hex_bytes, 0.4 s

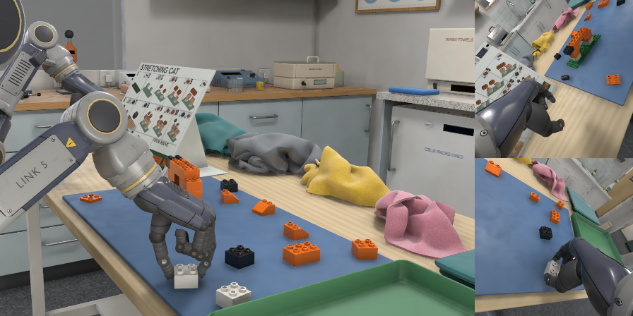R -65 311 690, 1 100 0, 99 -1 15, 15, tips 15 26 124, 15 67 125, 6 44 67, -10 40 59, -21 39 54. L -330 216 1221, 1 100 0, -100 1 0, 25, tips 15 -19 124, 15 -75 125, 6 -44 74, -10 -40 66, -21 -39 59. Base. Camera 338, 0 22 98, 100 -2 0

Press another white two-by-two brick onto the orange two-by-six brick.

7FA80E60D800800800FFF8008008008008008008018017E180180B7F17FA8137E6800800800800800800BC6800800800800800800800800800800800800800800800800800800
